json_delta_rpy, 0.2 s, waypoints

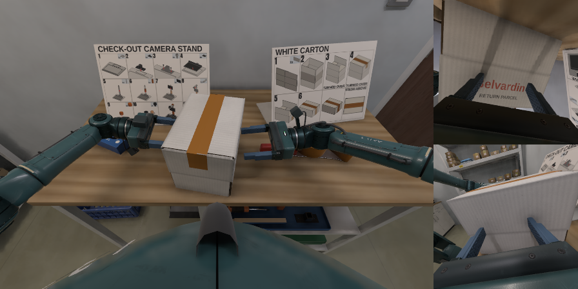R 466 -87 967, 1 99 -14, 100 -1 0, 90. L 507 133 967, 0 -99 -14, 100 0 0, 90. Base. Head 0 48. Camera 108 0 1358, 67 0 -74, 0 -100 0

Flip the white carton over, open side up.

{"right": {"position": {"x": 7.7, "y": 5.7, "z": -0.2}, "rotation": {"roll": 0.0, "pitch": 0.0, "yaw": 0.4}}, "left": {"position": {"x": -10.1, "y": -3.5, "z": 0.7}, "rotation": {"roll": -0.1, "pitch": 0.0, "yaw": 0.2}}}
